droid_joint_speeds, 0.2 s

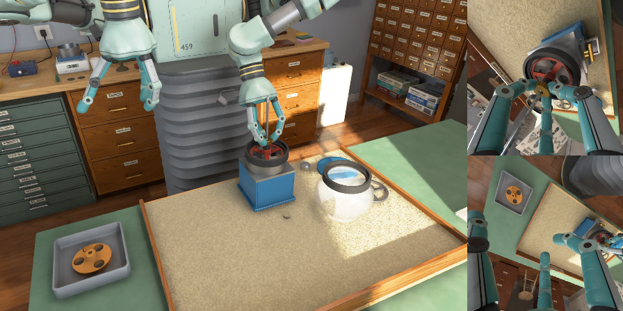R joints 111 41 -91 96 -117 126 99, 497 -223 1136, 0 0 -100, -6 100 0, 82, tips 0 -101 137, 20 12 146, -20 11 146. L joints 111 15 -120 129 -141 87 -79, 451 65 964, 46 5 -88, -88 -11 -47, 15, tips 0 12 145, 17 -12 147, -13 -5 144. Torso joints 380. Base. Camera 1120 -246 1393, -80 26 -55, 33 94 -3

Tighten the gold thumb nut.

[0.00, 0.00, 0.00, 0.00, 0.00, 0.00, 0.00, 0.42, 0.000, 0.000, 0.000, 0.000, 0.000, 0.000, 0.000, 0.000, 0.000, 0.00, 0.00, 0.00, 0.00, 0.00, 0.00, 0.00, 1.00, 0.000, 0.000, 0.000, 0.000, 0.000, 0.000, 0.000, 0.000, 0.000, 0.000, 0.000, 0.000, 0.00]
